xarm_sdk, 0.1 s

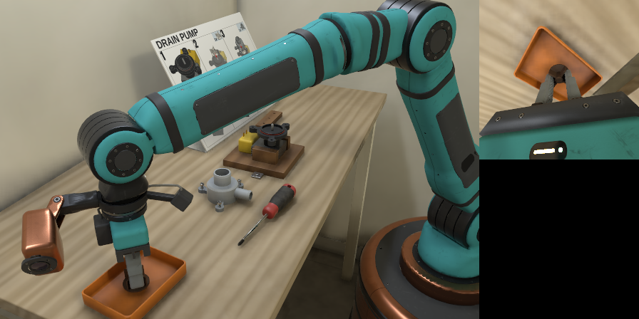R 746 528 32, 0 0 -100, -46 89 0, 23. Camera 508 1040 526, 12 -87 -48, -99 -13 0
arm.set_servo_cartesian([746.1, 527.8, 32.4, -180.0, -0.2, -152.6])
arm.set_gripper_position(177)

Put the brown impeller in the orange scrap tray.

arm.set_servo_cartesian([746.2, 527.5, 24.6, -180.0, -0.2, -152.6])
arm.set_gripper_position(277)
